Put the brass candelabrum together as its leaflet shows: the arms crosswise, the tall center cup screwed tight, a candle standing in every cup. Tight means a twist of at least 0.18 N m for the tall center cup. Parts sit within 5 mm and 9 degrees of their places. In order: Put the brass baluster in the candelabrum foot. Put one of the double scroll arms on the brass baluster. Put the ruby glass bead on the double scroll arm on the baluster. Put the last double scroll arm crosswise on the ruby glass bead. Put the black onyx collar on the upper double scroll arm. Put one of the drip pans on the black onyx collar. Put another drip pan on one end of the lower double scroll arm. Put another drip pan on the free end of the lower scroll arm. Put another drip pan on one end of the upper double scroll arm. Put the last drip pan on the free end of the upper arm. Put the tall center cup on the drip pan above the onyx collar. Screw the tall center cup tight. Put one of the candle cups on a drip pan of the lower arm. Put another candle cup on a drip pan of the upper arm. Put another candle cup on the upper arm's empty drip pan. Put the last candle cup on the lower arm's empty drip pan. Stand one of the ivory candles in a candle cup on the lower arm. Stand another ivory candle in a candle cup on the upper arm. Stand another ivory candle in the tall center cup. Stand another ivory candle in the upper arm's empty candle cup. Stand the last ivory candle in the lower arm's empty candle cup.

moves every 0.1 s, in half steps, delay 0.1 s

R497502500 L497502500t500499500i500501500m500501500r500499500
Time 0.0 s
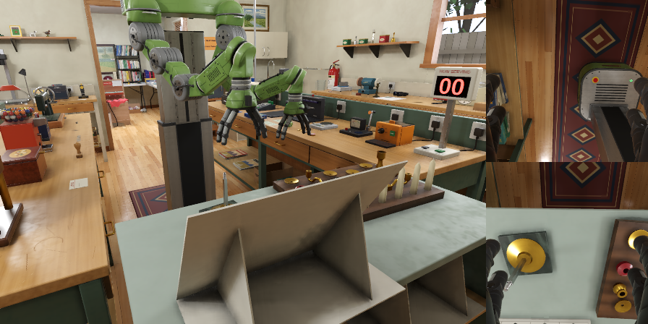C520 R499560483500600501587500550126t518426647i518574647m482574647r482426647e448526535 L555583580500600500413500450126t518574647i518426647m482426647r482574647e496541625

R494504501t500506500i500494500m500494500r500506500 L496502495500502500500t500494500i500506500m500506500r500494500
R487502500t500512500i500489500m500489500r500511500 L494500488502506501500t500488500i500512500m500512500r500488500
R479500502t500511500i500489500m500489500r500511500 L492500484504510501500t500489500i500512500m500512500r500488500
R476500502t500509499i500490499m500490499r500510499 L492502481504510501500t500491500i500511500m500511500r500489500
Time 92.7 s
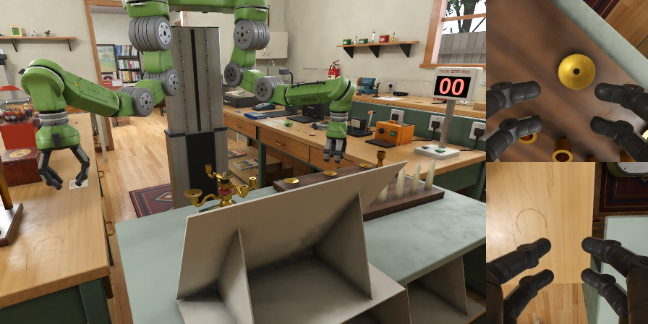C520 R386573428500600501589500546029t518477647i518522647m482522647r482478647e410534497 L584591509499600500545501589046t518531631i518469630m482469630r482531630e526532559

L595522560501502498500
L593524559
L591524558501502498500
L590522557499502497500
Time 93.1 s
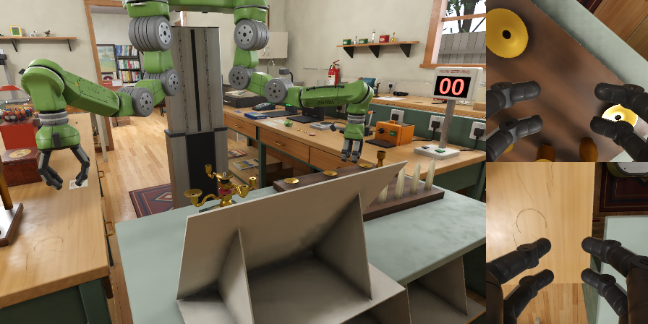C520 R386573428500600501589500546029t518477647i518522647m482522647r482478647e410534497 L604596521499600500546501589046t518531631i518469630m482469630r482531630e537533558

L570516546501502496500
L549510531501502496500
L525506517
hold
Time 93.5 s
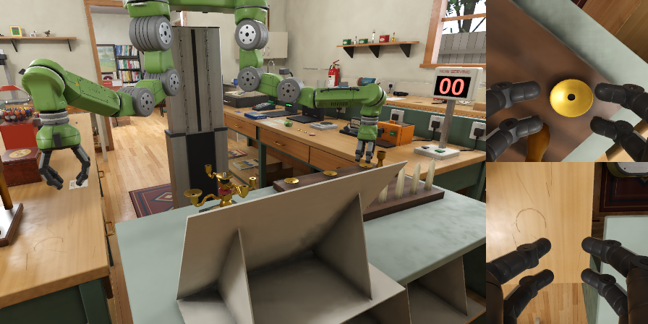C520 R387573428500600501589500546029t518477647i518522647m482522647r482478647e410534497 L619600531499600500548501588046t518531631i518469630m482469630r482531630e548533559

hold
hold
L500502500500500500500
hold
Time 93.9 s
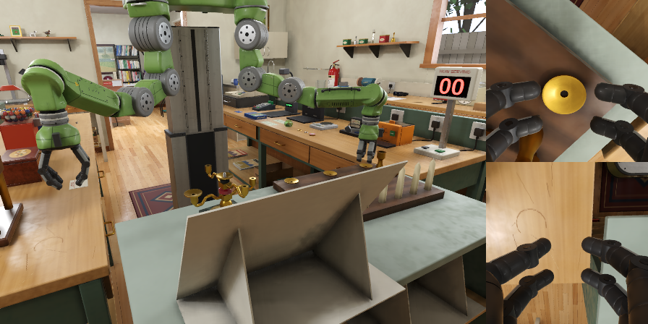C520 R386573428500600501589500546029t518477647i518522647m482522647r482478647e410534497 L620600531500600500548500588046t518531631i518469630m482469630r482531630e548533559

L500510500e504488498
L501524498
L501534498
L499536497
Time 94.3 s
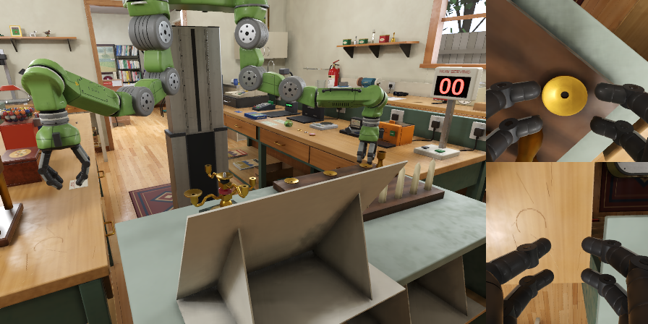C520 R386573428500600501589500546029t518477647i518522647m482522647r482478647e410533497 L620602531500600500548500588046t518531631i518469630m482469630r482531630e549532558

L501526498
hold
hold
Lt500498500i500503500m500503500r500497500
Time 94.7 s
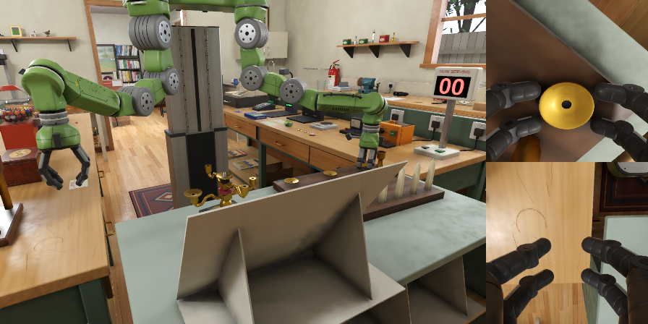C520 R386573428500600501589500546029t518477647i518522647m482522647r482478647e410533497 L621607530500600500548500588046t518531631i518469630m482469630r482531630e550534558

Lt500493500i500508500m500508500r500492500
Lt500489500i500511500m500511500r500489500
Lt500498499i500502499m500502499r500498499
L499502502t500497498i500504497m500504497r500496497
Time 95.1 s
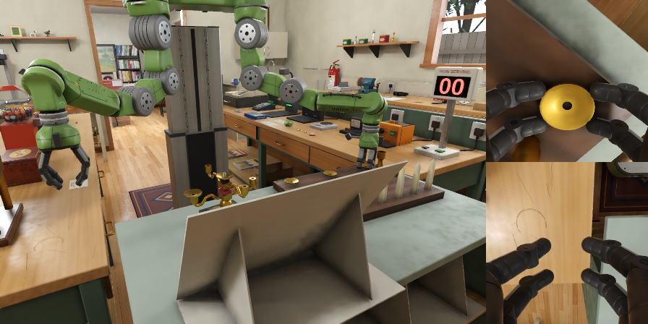C520 R386573428500600501589500546029t518477647i518522647m482522647r482478647e410533497 L621607530500600500548500588035t518526631i518475631m482475631r482525631e550534558

Lt500494496i500509495m500509495r500491495
Lt500493497i500511495m500511495r500489495
Li500510497m500510497r500491497
L499498502
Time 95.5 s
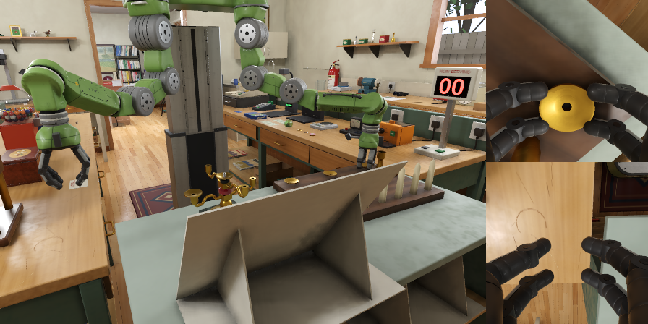C520 R386573428500600501589500546029t518477647i518522647m482522647r482478647e410533497 L620607530500600500548500588032t518524629i518476629m482476629r482524629e549534558

L499490502m500509497
L499480502
L499472502
L500470500
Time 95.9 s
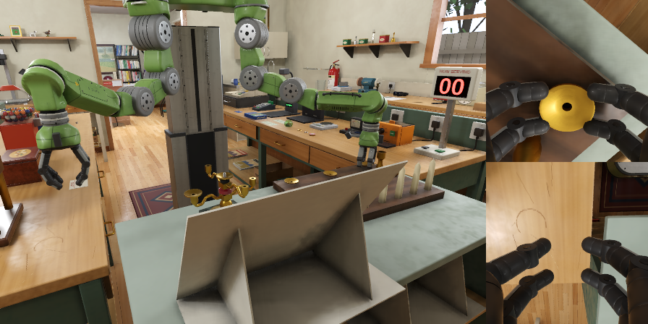C520 R386573428500600501589500546029t518477647i518522647m482522647r482478647e410533497 L620605530500600500548500588032t518524630i518476629m482476629r482524629e549533558

L500480500
L499494502
hold
hold
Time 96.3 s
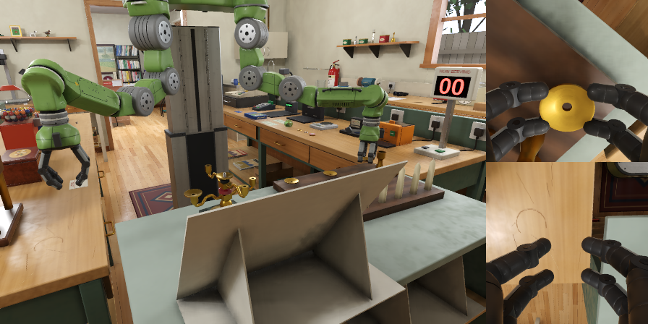C520 R386573428500600501589500546029t518477647i518522647m482522647r482478647e410533497 L620601530500600500548500588032t518524630i518476629m482476629r482524629e549532558

hold
hold
L497502501
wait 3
L480494491
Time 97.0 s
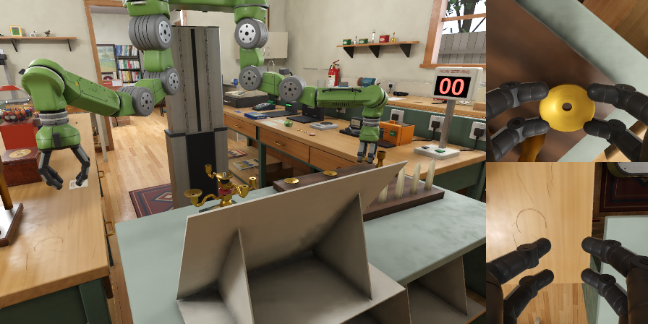C520 R386573428500600501589500546029t518477647i518522647m482522647r482478647e410533497 L620601530500600500548500588032t518524630i518476629m482476629r482524629e549532558

L457486478500498500500
L433478464500494500500
L416474452500494500500
L409474445500494500500
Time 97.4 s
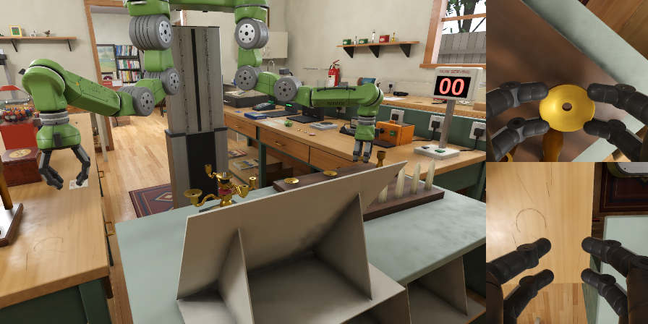C520 R387573428500600501589500546029t518477647i518522647m482522647r482478647e410533497 L612598526500600500546500589032t518524630i518476629m482476629r482524629e542532558

L406474443499494502500
L407476441501494503500
Re499494497 L409476442501494503500e461492497
L409480442501492503500
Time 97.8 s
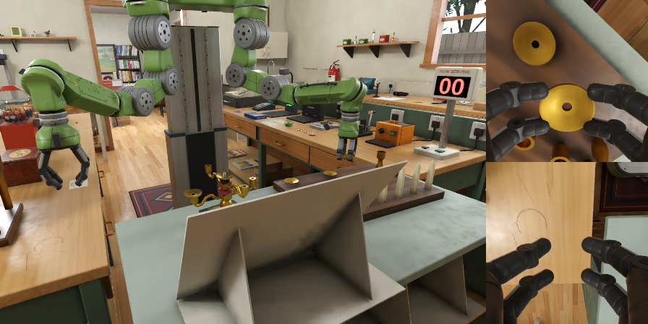C520 R386573428500600501589500546029t518477647i518522647m482522647r482478647e410533497 L593592513501600500542499591032t518524630i518476629m482476629r482524629e530530558

L407484441498492503500
L407486441498494503500
L409488442501494503500
L409490442501494503500
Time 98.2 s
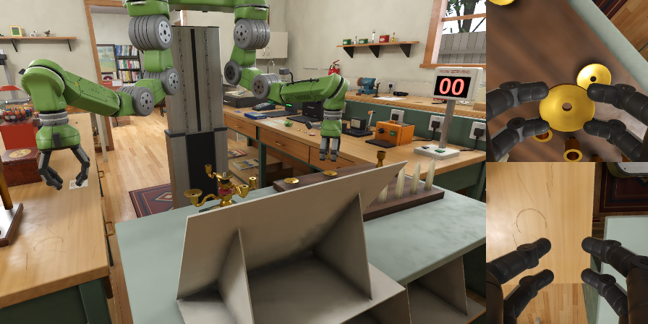C520 R386573428500600501589500546029t518477647i518522647m482522647r482478647e410533497 L573588501501600500537500593032t518524630i518476629m482476629r482524629e522529559

L407492441499494502500
L405492440499494502500
L405494440499494502500
L404498441498494503500
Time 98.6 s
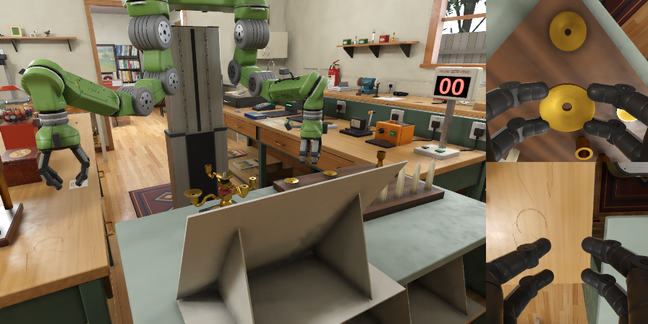C520 R386573428500600501589500546029t518477647i518522647m482522647r482478647e410533497 L553585488501600500533499594032t518524630i518476629m482476629r482524629e518526556

L403502443498492503500
L406502443499492502500
L409504442499494502500
L409504442499494502500
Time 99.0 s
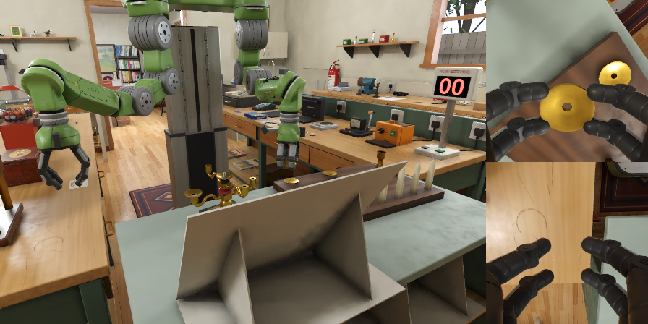C520 R386573428500600501589500546029t518477647i518522647m482522647r482478647e410533497 L533585475501600500528500596032t518524630i518476629m482476629r482524629e514524550

L411504446499494502500
L427502457499496502500
L450502470
L476502486499498502500
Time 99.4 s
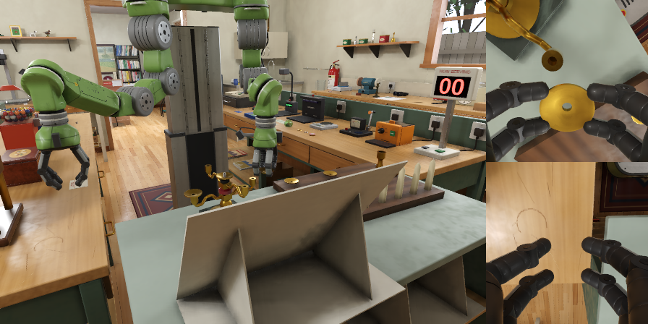C520 R386573427500600501589500546029t518477647i518522647m482522647r482478647e410533497 L515585464501600501524499597032t518524630i518476629m482476629r482524629e510522540

hold
hold
hold
L501500503
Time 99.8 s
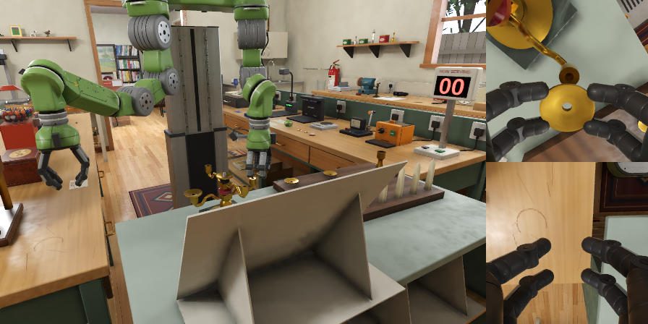C520 R386573428500600501589500546029t518477647i518522647m482522647r482478647e410533497 L512585462500600501523499597032t518524630i518476629m482476629r482524629e510522538

hold
L492504504
Re499494497 L482508509e495512507
Re499492497 L478510511e493516507
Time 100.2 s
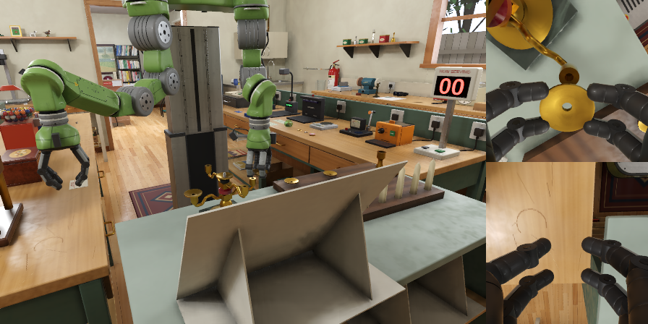C520 R386573427500600501589500546029t518477647i518522647m482522647r482478647e410533497 L511586462500600500523500597032t518524630i518476629m482476629r482524629e509522539

L478510511
L483510508499500502500
L492516504
L499516502
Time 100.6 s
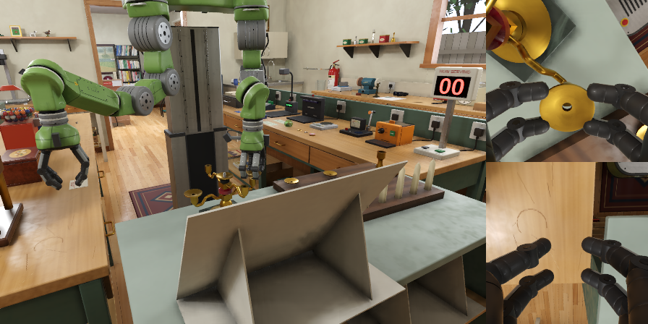C520 R386573428500600501589500546029t518477647i518522647m482522647r482478647e410533497 L506587463500600500523500597032t518524630i518476629m482476629r482524629e508525540

L500512500
L500506500t500497499i500505498m500505499r500496499
Lt500500501i500501500m500501500r500499500
Lt500501500i500499500m500499500r500501500
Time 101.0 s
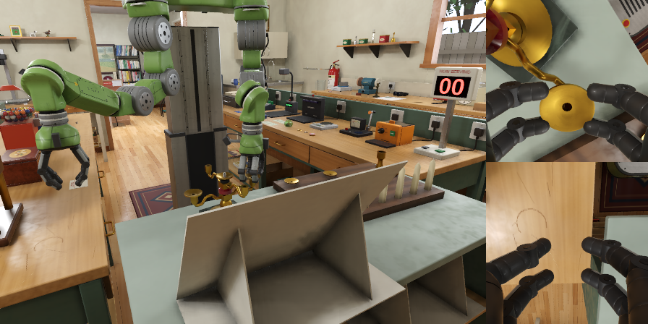C520 R386573427500600501589500546029t518477647i518522647m482522647r482478647e410533497 L506590463499600500523500597032t518524630i518476629m482476629r482524629e508526540

Lt500502500i500498500m500498500r500501500
Li500498500m500498500r500502500
Lt500503500i500497500m500498500r500502500
Lt500506500i500494500m500494500r500506500
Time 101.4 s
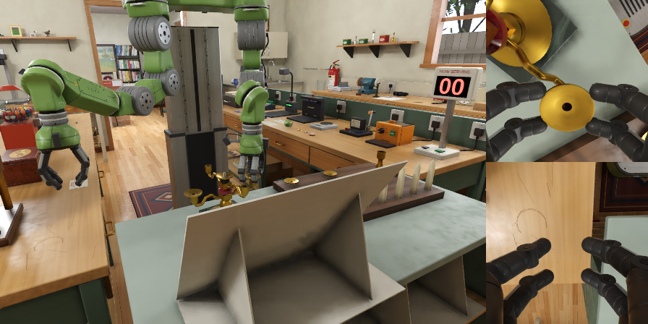C520 R386573428500600501589500546029t518477647i518522647m482522647r482478647e410533497 L506590463499600500523500597037t518527630i518474630m482474630r482526630e508526540

Lt500505500i500494501m500495501r500506501
Li500496501r500504501
hold
Lm500499500
Lt500500501
hold
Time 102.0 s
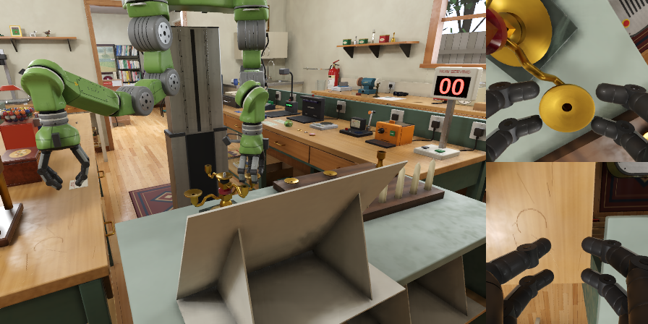C520 R386573427500600501589500546029t518477647i518522647m482522647r482478647e410533497 L506590463499600500523500597048t518532631i518468631m482468630r482532631e508526540

hold
hold
hold
L502502504
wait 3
L502478501
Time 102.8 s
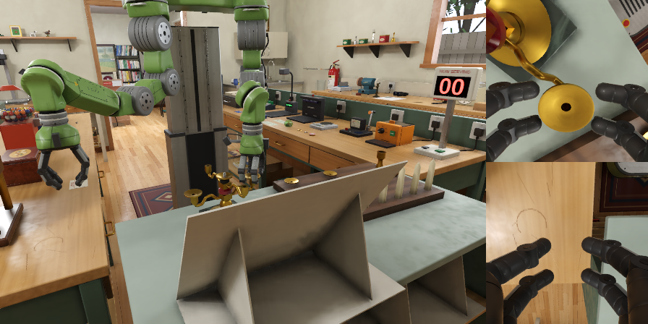C520 R386573427500600501589500546029t518477647i518522647m482522647r482478647e410533497 L506590463499600500523500597048t518532631i518468631m482468630r482532631e508526540

L506452502
L525436510t500497500i500504499m500504499r500496499
L549440521t500499500i500501500m500501500r500499500
L573468531t500497500i500505499m500505499r500495499
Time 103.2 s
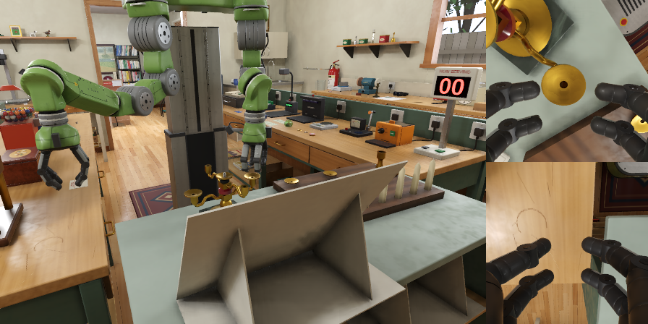C520 R386573427500600501589500546029t518477647i518522647m482522647r482478647e410533497 L510580464499600499523501597045t518531631i518470630m482470630r482530630e509522541

L594500536t500501500i500499501m500499501r500501501
L603522537
L602530539t500501500
L599536544i500499500m500499500r500501500
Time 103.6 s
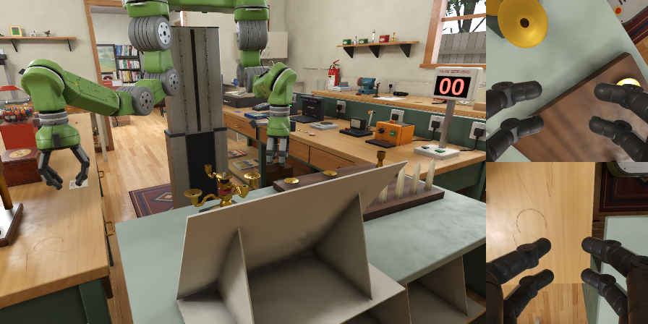C520 R386573428500600501589500546029t518477647i518522647m482522647r482478647e410533497 L529579471499600500523501597045t518531631i518470631m482470631r482530631e514522546

L595536549
L590532552
L586534559
L584534565
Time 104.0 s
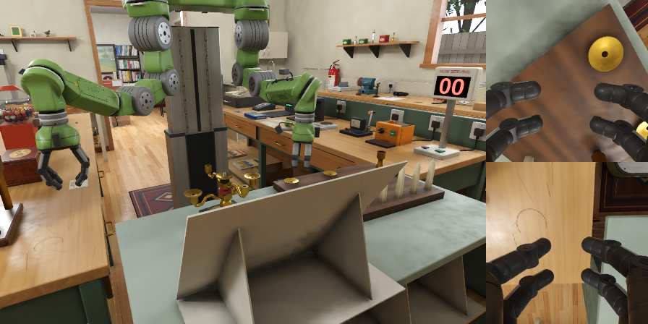C520 R386573427500600501589500546029t518477647i518522647m482522647r482478647e410533497 L549586481499600500523501597046t518531631i518469631m482469631r482531631e518526551

L580536567
L575536571
L573534577
L571532580501502496500
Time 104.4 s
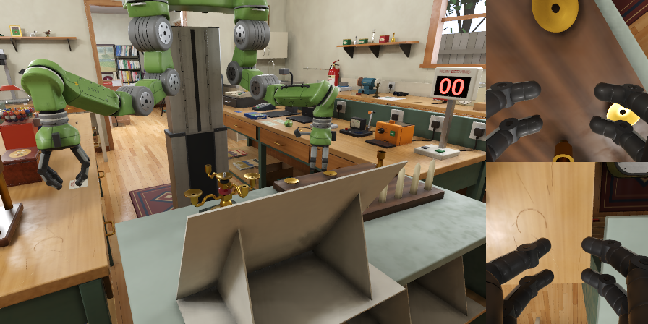C520 R386573428500600501589500546029t518477647i518522647m482522647r482478647e410533497 L566594495499600500523501597046t518531631i518469631m482469631r482531631e521530557

L566530577
L550524561501500498500
L535516541
L517510521
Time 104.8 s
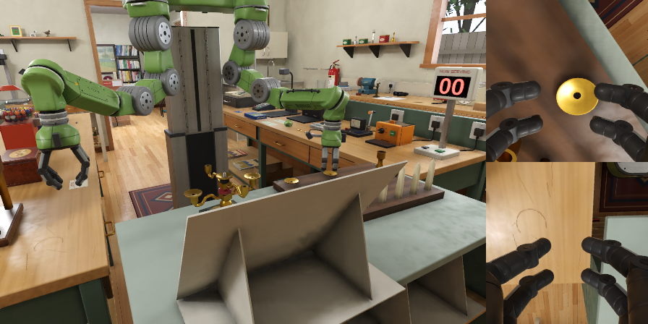C520 R386573428500600501589500546029t518477647i518522647m482522647r482478647e410533497 L578599510499600500524500597046t518531631i518469631m482469631r482531631e522533561

hold
hold
hold
hold
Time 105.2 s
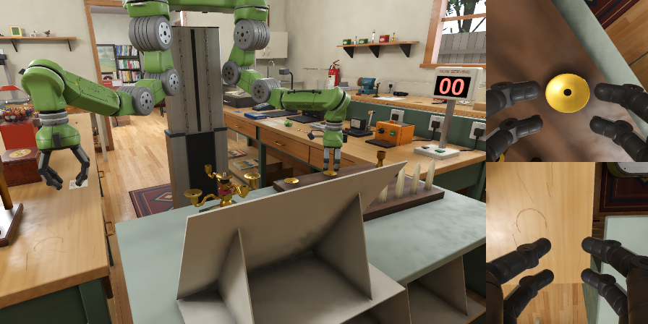C520 R386573427500600501589500546029t518477647i518522647m482522647r482478647e410533497 L580600511500600500524500597046t518531631i518469631m482469631r482531631e522534562

L503518502e503494499
L503536502
L502540504
L501534503
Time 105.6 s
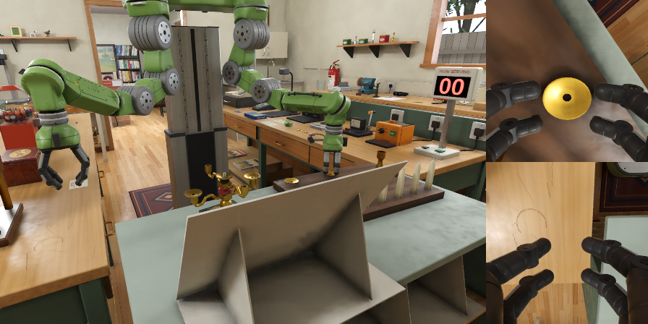C520 R386573428500600501589500546029t518477647i518522647m482522647r482478647e410533497 L580604511500600500524500597046t518531631i518469631m482469631r482531631e523534561

L501520503
hold
hold
Lt500499500i500503500m500503500r500497500
